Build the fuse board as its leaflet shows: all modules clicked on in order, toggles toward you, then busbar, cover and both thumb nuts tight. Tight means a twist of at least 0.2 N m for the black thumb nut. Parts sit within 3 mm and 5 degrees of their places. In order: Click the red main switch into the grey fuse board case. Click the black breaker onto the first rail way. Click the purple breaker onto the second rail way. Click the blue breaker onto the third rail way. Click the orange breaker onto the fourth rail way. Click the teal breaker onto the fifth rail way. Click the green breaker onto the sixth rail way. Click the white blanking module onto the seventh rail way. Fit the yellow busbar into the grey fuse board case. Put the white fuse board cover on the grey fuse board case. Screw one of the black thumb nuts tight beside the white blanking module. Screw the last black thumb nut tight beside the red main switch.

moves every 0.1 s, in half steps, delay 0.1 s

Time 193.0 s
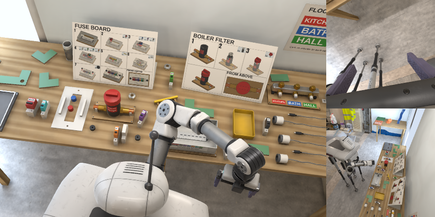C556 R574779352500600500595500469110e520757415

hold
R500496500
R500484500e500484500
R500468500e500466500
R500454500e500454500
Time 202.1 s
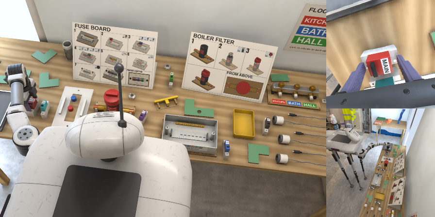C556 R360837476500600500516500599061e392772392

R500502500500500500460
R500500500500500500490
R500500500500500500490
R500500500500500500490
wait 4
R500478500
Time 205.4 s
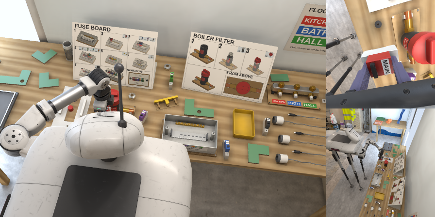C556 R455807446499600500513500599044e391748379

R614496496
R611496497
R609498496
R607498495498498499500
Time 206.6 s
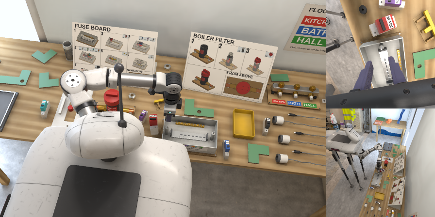C556 R524806443500600500511500599034e432741433

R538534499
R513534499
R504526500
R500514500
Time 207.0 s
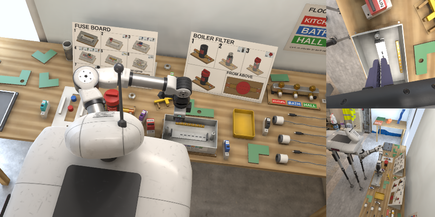C556 R532812443500600500511500599000e442743439

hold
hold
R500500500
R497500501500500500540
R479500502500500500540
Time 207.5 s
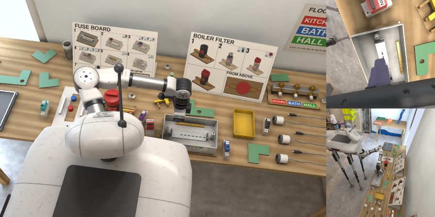C556 R532814443500600500511500599000e442744440

R458498505500500500540
R435496508500498500540
R421496510500500500540
R414498510500500500540
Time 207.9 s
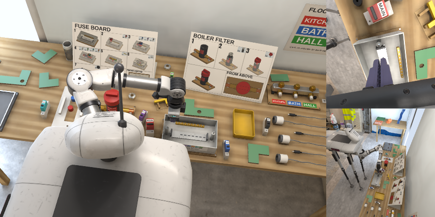C556 R524813444500600500511500599010e435744436

R419498510500500500540
R438500507499500502540
R458500505499500502536
R479502504
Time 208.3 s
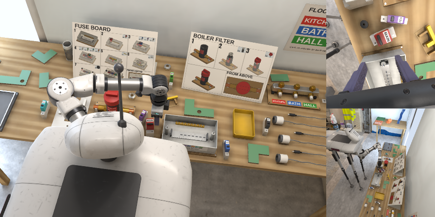C556 R508813446500600500511500599068e420745426

hold
hold
hold
R492516507502490501478
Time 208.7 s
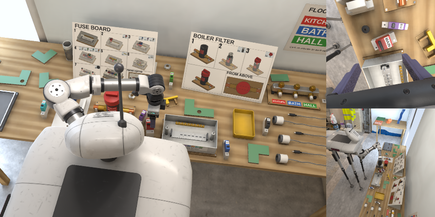C556 R506813447500600500511500599089e418745424

R484536517502480501500
R478560519500476500500
R481572518500478500500
R489574510500486500500
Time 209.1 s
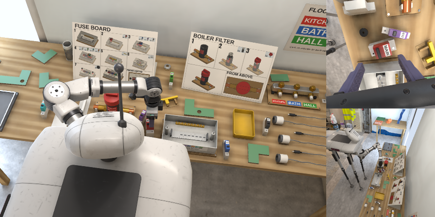C556 R502822450500600500498500600067e417747424

R498566505
R501554503
R500540500500500500460
R500524500500500500460
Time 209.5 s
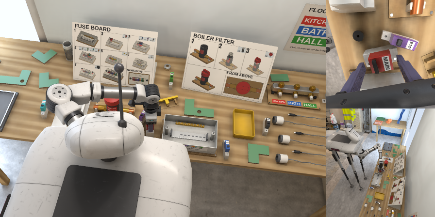C556 R502835451500600500493500600067e417754426

R500512500500500500460
hold
R500500500500500500460
R500500500500500500460
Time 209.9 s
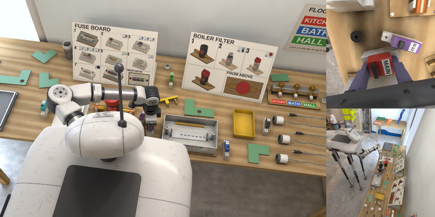C556 R502837451500600500493500600044e417756427

R500500500500500500490
R500500500500500500490
R500500500500500500490
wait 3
R498480499
R498458499
R497430501
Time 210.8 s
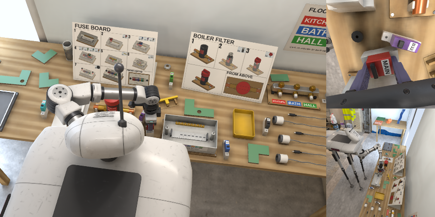C556 R501835451500600500493500600044e417755427

R499414502
R502400501500502500500
R511400496500506500500
R538418489500512500500
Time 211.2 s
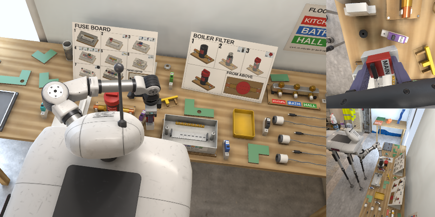C556 R502817451500600500494500600044e416747423

R567444482500514500500
R589472478500514500500
R597492475500514500500
R595504475500514500500
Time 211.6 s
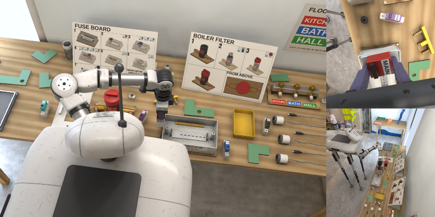C556 R516807447500600500504500600044e425740428

R588510476500512500500
R560522483
R532530492
R511530500501500498500
